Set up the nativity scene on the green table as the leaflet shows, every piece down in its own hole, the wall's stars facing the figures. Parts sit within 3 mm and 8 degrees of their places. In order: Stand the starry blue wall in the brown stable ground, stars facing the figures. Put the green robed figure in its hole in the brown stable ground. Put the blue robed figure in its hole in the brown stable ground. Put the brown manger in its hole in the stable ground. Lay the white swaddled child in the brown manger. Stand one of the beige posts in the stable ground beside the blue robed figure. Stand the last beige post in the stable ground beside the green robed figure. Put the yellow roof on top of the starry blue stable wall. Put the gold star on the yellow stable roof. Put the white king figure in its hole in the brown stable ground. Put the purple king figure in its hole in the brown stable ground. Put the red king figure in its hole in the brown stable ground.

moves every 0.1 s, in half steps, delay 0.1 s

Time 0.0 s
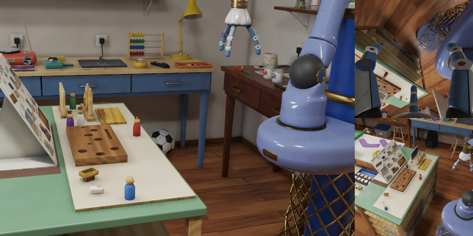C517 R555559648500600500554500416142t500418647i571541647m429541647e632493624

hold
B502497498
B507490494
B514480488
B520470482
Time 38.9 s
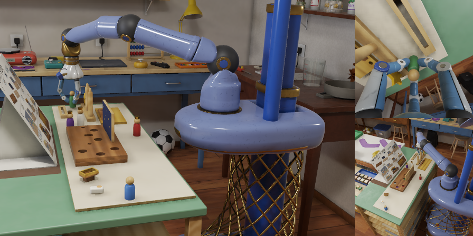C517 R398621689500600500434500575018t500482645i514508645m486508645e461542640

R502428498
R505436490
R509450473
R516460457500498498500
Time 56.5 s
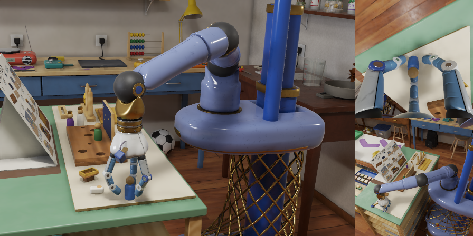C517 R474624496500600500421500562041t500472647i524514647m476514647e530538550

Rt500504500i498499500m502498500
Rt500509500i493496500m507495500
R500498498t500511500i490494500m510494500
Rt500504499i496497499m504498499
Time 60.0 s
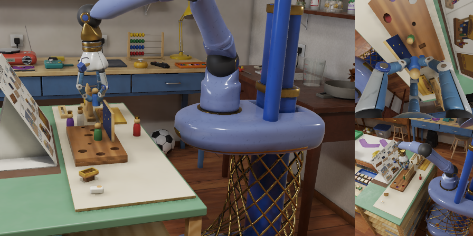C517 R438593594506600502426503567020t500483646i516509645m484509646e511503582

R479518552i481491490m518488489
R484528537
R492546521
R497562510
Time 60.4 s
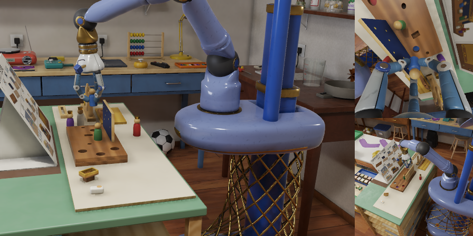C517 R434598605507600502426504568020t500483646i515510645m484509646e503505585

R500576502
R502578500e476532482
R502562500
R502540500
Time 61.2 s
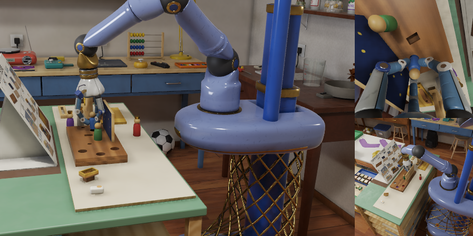C517 R434617605507600502426504568020t500483646i515510645m483509646e496513582

hold
R498502498
R498504498
R498508500
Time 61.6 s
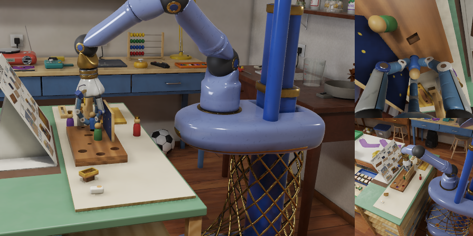C517 R434617605507600502426504568020t500483646i516509645m484509646e496513582

R500508500
R500510502
R500510502
R500510502
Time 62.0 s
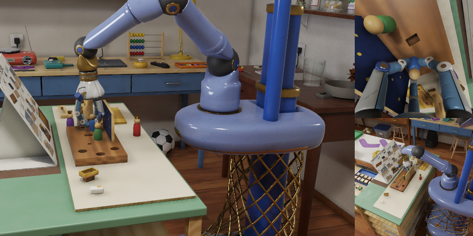C517 R434619605507600502426504568020t500483646i515509645m484509646e495514582

R498512500
R498514500
R498510500
R498510498
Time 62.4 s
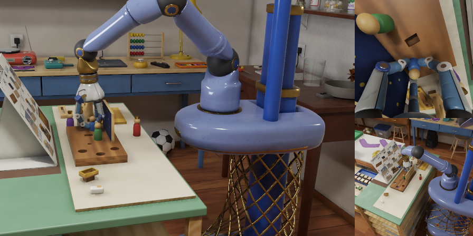C517 R434621605507600502426504568020t500483646i515509645m483508646e494515582

R496510498
Ri484490492m520491489
hold
hold
Rt500508496i492495496m511495495
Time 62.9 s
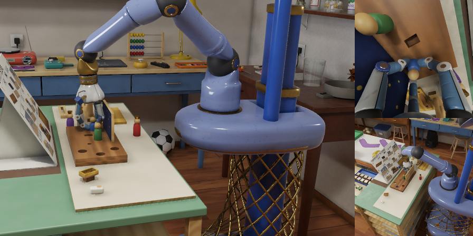C517 R434622605507600502426504568020t500483646i514509645m483508646e494515582

R498502500t500501500i500500499m501500500
Rt500499500i501501500m500501500
R498500500t500499500i501501500m499501500
Rt500498499i502501500m499501499
Rt500498499i502501500m499501499
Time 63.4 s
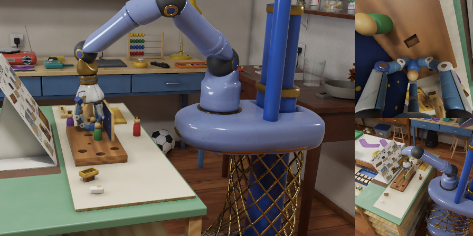C517 R433622605507600502426504568024t500480646i516510645m480509646e494515582

Rt500494500i505503501m496503500
Rm497503501
Ri504502502
Ri503501501
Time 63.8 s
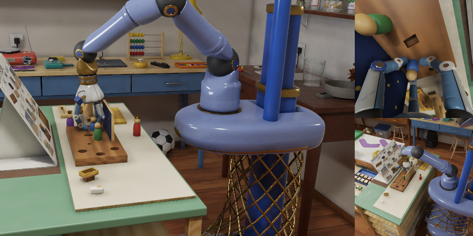C517 R433622605507600502426504568033t500475646i519512645m477512646e494515582

R500498500i504501501m500501500
R500486500
R500470498i503501501
R501448494i501500500
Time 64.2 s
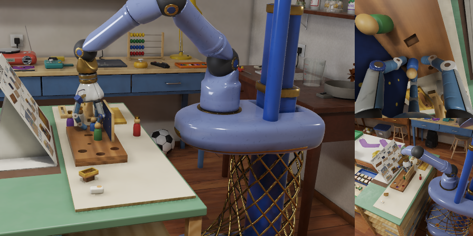C517 R433620605507600502426504568037t500474646i523513646m477513646e494515582

R499436486500498500500e528478501
R501436468500496500500i499500500
R505448450502492498500
R507466432502490498500
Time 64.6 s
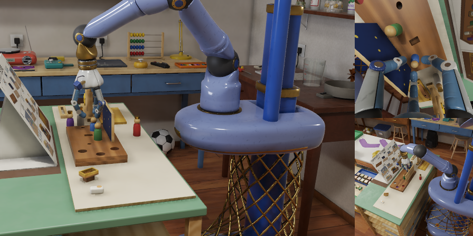C517 R433607600506600502425503566037t500474646i523513646m477513646e500510582

R510486419500488498500
R514500401500484498500
R515508387502482498500e520524460
R514512377502482498500e516532455
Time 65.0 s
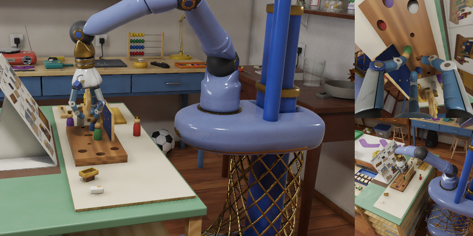C517 R436605582507600504419503558037t500474646i523513647m477513646e505510578

R510512374500482498500e510536459
R512512375500482498500e506540464
R515512373500480498500e501544466
R514512375498480498500e497546468
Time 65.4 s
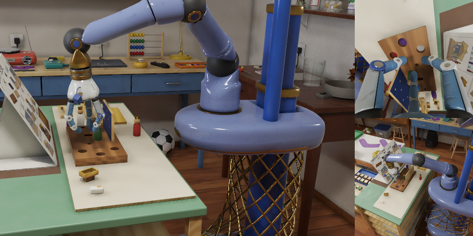C517 R438607556508599507412504547037t500474646i523513647m477513646e508518569

R514512375498480498500e491552469
R514516375498482498500e483562470
R514518381500482498500
R510520402498486498500
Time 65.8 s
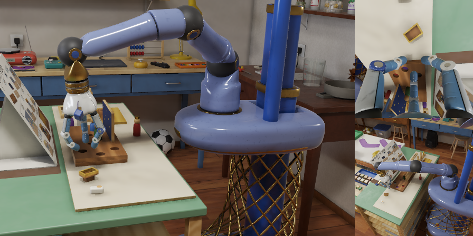C517 R441610530509599509406505534037t500474646i523513647m477513646e506529562

R506520424498488498500
R500520458
R498522482
R498514496
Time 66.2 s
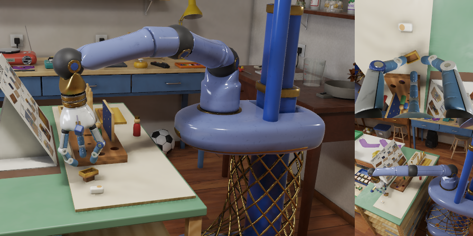C517 R442614516509599510404506527037t500474646i523513647m477513646e500542560

R498506500498500500500
hold
hold
R498508502t500496500i503502500m497502500
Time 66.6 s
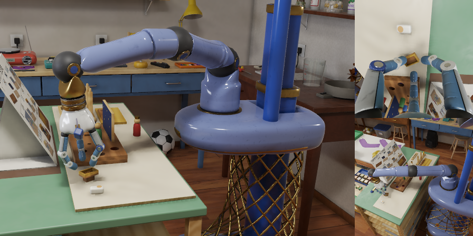C517 R442616516510599510404507527037t500474646i523513647m477513646e499544560

R498518502t500493500i506503500m494504500
R496528502m495503500
R498532502
R498530502
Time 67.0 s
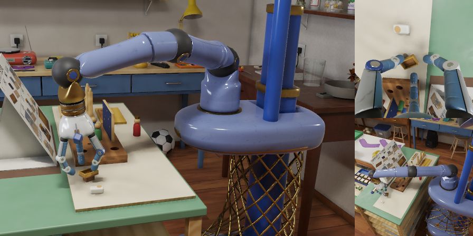C517 R441620516510599510404507527048t500467646i528516647m472516646e499545560

R500524500
R500512500
hold
hold
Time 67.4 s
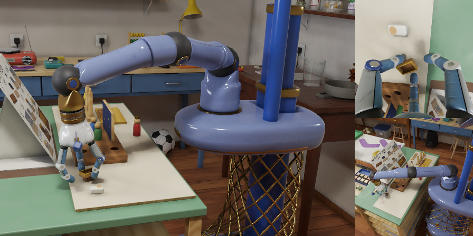C517 R441624516510599510404507527050t500467646i529516647m472516646e498547559

hold
Rt500502500i497499500m502499500
Rt500508500i493496500m507496500
Rt500511500i490494500m510494500
Rt500511500i490494500m510494500
Rt500511500i489494500m510494500
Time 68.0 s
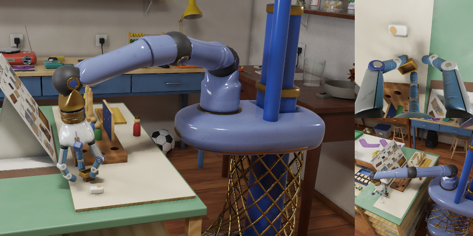C517 R441624516510599509404507527036t500474646i523513647m477513647e499547559

Rt500501500i494497500m501499500
Rt500503498i498499498m505495497
Rt500506496i496498496m509492494
Rt500509496i494496495m510492494
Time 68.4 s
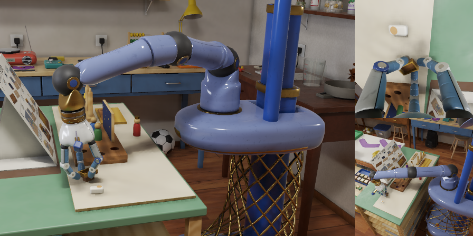C517 R442624516510599509404507527025t500477647i514508646m481512647e499547559

hold
Rt500510496i496498498m508490495
hold
Rt500509497i498499500m506490497
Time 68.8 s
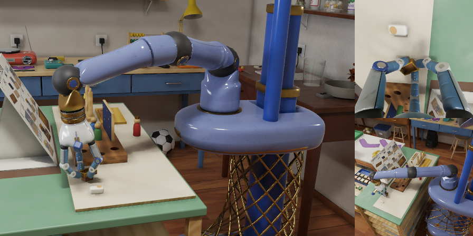C517 R441624517510599509404507527021t500478646i511506643m484513646e499547559

Rt500507498i500500501m504491498
Rm504490497
R500498500
R498488502i498499499m506491496
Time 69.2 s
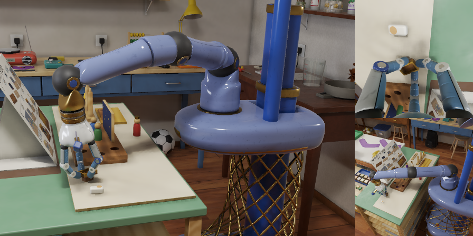C517 R441624516510599509404507527022t500478647i511507644m482512647e499547559

R497476508
R493466527500504500500
R489460551500510498500t500508497m507490496
R484454577500514498500e515442514
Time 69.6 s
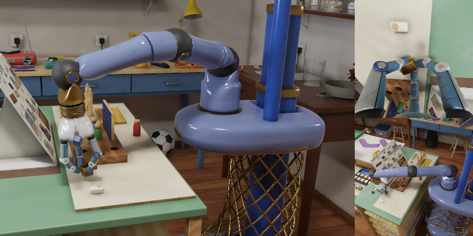C517 R441620519510599509404507528022t500478647i511506644m482512647e499543560

R483456595502516498500t500509496i498498498m508489495e514440517
R481460607502520496500t500510496i497498498m509489495e508440523
R481464613502520496500m509489494e499446528
R478468616504520496500m509488494e495454532
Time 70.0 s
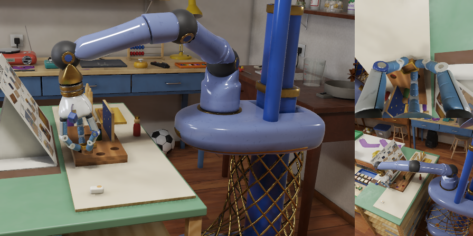C517 R437611537512599508408508539021t500478647i510506643m482512647e502530564

R478470620504522496500e488462535
R476470620504522496500e485466535
R479470614504520496500e483472534
R480474601504518496500e481480530
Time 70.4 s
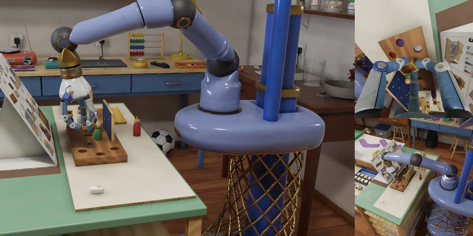C517 R433605561516599507416510553021t500478647i510506643m482511647e500521571

R481484589502516496500e479488526
R484496579502514498500
R487510569502512498500
R488526557504510498500
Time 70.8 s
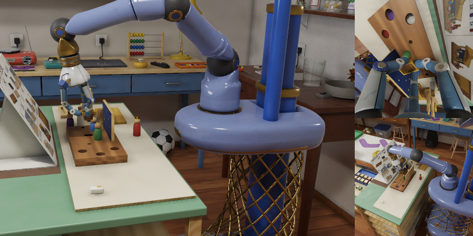C517 R430601581518598506423511563021t500478647i510506643m482511647e496518577

R489540545502508498500i498499500
R495552532
R498556518500504500500
R499546506
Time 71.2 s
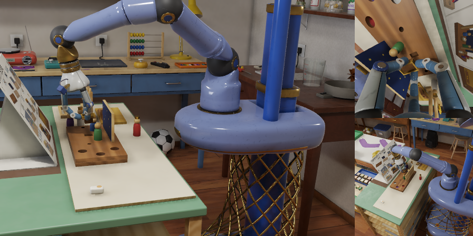C517 R428609591520598506427511567021t500478647i510506644m482511647e491520579

R500534502
R500518502
Rm508487495
hold
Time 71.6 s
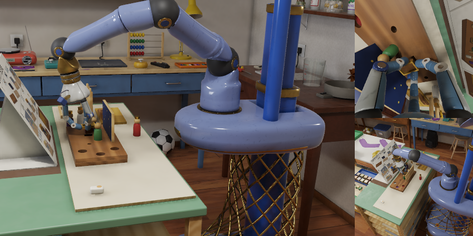C517 R428617591520598506427511568021t500478647i510506644m482511647e489524578

hold
hold
hold
R498502500
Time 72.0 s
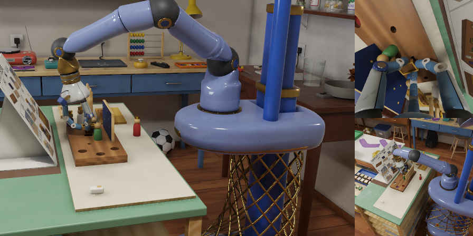C517 R428617591520598506427511568021t500478647i510506644m481511647e489524578

R496504498502502502500
R498506498
R500508498500502502500i500499499m510488494
R500510500
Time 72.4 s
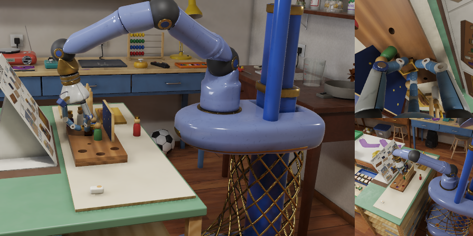C517 R427618591519598507428509569021t500478647i510506644m481511647e489524578

R500512500
R502510500
R502508500
R500508500e499512494
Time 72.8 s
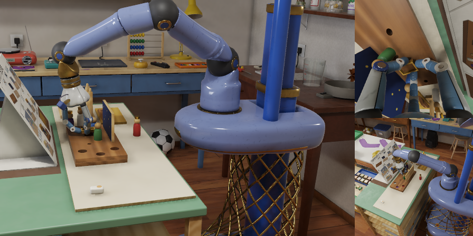C517 R428620591519598506428509569021t500478647i510506643m481511647e489525578

R500510500
R500510500
R500510500
hold
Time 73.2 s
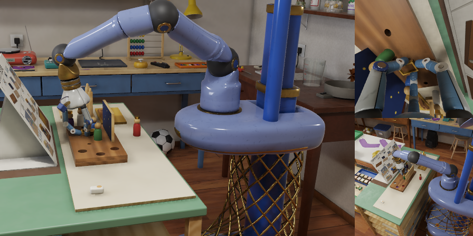C517 R428622591519598506428509569021t500478647i510506643m481511647e489527577

R500500500
R500496500i497499498m510490494
hold
Ri498500499m509489494
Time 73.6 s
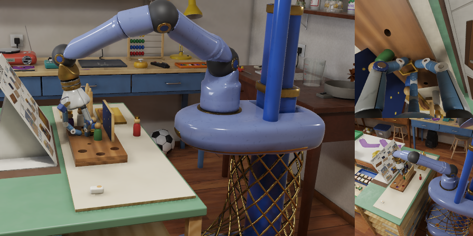C517 R428622591519598506428509569020t500478647i509505643m481511647e489527577

hold
hold
Rt500508497i500499500m507492496
R498498500t500503499i500499500m502497499
R498496500t500499500i501500500m499500500
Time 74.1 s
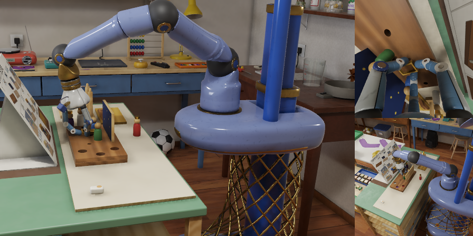C517 R427622591519598506428509569020t500478647i509506643m481511647e489527577

R500496500t500499500i501501500m499500500
Rt500498500i502502500m499500500
Rt500498500i502502500m498501500
Rt500495499i507504501m496502499
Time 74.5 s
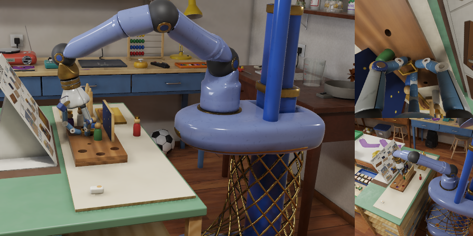C517 R427621591519598506428509569024t500476647i510506643m479512647e489526577

Ri509505502
Rt500498500i509505503m498501500
R500496500i507504502
R500486500i505502502
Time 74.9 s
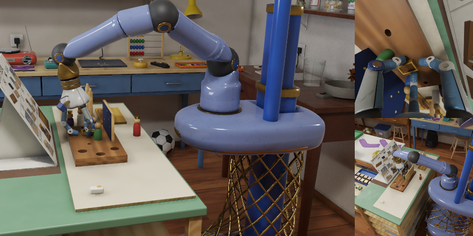C517 R427621591519598506428509569036t500472646i519511645m476514646e489526577

R500474498i503502501
R501462494
R503456486
R512460461
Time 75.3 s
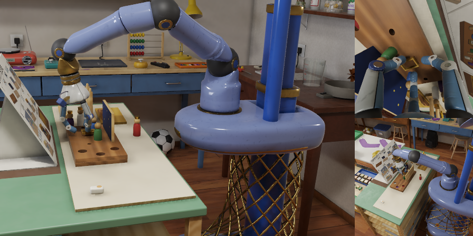C517 R427616590519598506428509569039t500472647i523514646m476514647e490524577

R518472436500502502500
R525486410500502504500
R529494392497502506500e542504462
R534502383497502506500
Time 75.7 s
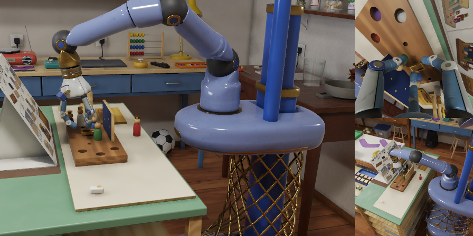C517 R431610578517598506429508570039t500472647i523514646m476514647e496521574

R536506381497502506500
R536506381497502506500
R534506383498502504500
R532506381497502506500e527532467
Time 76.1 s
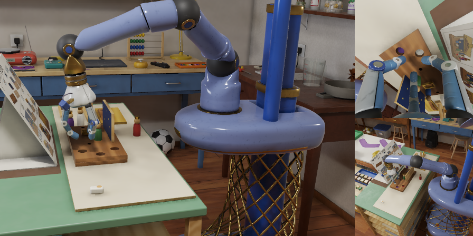C517 R437611553513599504429506570039t500472647i523514646m476514647e505523567

R530506382497504506500e523536468
R530506380497504506500e517538472
R530508380495502506500e509542475
R528510382495502506500e500550476
